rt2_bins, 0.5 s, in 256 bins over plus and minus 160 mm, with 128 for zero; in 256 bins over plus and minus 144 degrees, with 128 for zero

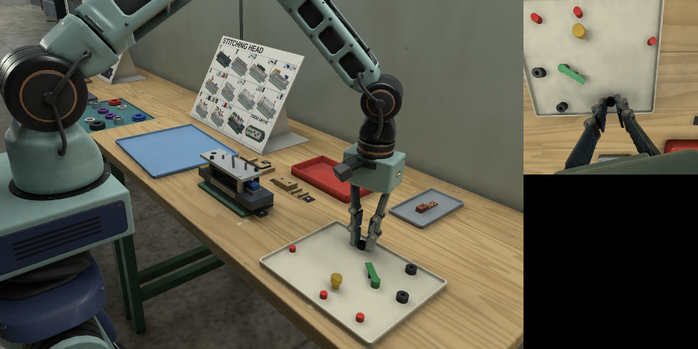R 494 -246 28, 0 0 -100, -26 96 0, 19. Base. Camera -107 -693 522, 55 71 -45, 79 -61 1

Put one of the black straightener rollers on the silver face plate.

0 126 139 177 128 128 131 224 128 128 128
